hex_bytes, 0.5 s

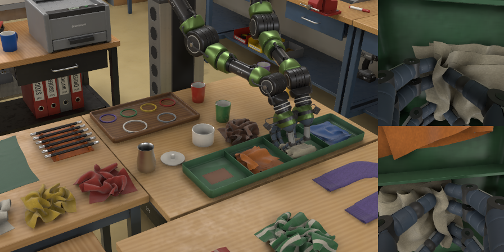R 352 980 1548, 5 99 10, -54 -5 84, 10, tips 0 -14 143, 12 13 145, -12 13 145. L 408 984 1586, -10 99 0, 50 5 -86, 5, tips 0 10 142, 12 -13 144, -12 -11 144. Base. Camera 1003, 1 50 86, 100 -1 0

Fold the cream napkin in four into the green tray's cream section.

7FD80A7D2800800800E208007E780E8008178118008128097F68007D7800800800E4080082D8168007EC80D8007E5817800800800
